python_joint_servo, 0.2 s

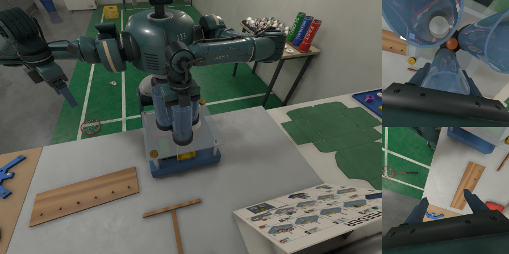R joints 167 86 -131 127 -63 115 101, 272 -359 336, 0 0 -100, 83 56 0, 86. L joints 105 15 -88 99 106 -94 -90, 389 -6 272, 0 0 -100, -9 100 0, 71. Torso joints 358. Base. Camera 797 -89 693, -63 18 -76, 26 96 1
right.servo_j([2.913, 1.493, -2.284, 2.212, -1.097, 2.009, 1.766])
right.gripper.move(0.086)
left.servo_j([1.841, 0.264, -1.532, 1.731, 1.847, -1.634, -1.570])
left.gripper.move(0.071)
torso.move(0.358)
base.move(0.000, 0.000, 0.000)

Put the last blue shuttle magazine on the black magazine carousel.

right.servo_j([2.913, 1.490, -2.284, 2.210, -1.095, 2.009, 1.765])
left.servo_j([1.838, 0.267, -1.533, 1.734, 1.843, -1.633, -1.579])
left.gripper.move(0.092)
